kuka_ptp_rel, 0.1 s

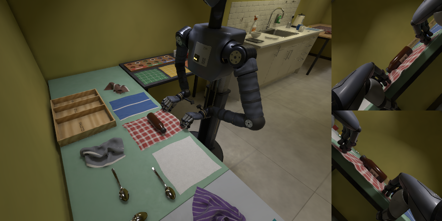R joints -23 33 -58 108 -101 -58 102, 297 -99 6, 74 0 -67, 66 20 72, 43, tips 13 -2 124, 21 56 126, 4 56 126, -13 56 121, -28 70 109. L joints 6 39 -96 108 -83 -84 101, 291 97 6, 74 0 -67, -65 21 -73, 43, tips 12 2 125, 21 -56 126, 4 -56 125, -12 -56 122, -28 -70 110. Torso joints 760. Base. Camera 820 684 732, -44 -66 -61, -84 54 2

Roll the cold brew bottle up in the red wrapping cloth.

R: PTP_REL {A1 -0.12, A2 0.02, A3 -0.08, A4 -0.01, A5 -0.16, A6 -0.13, A7 0.07}
R: GRIP(42.8)
L: PTP_REL {A1 -0.08, A2 -0.02, A3 -0.04, A4 -0.07, A5 -0.10, A6 -0.06, A7 0.05}
L: GRIP(42.5)
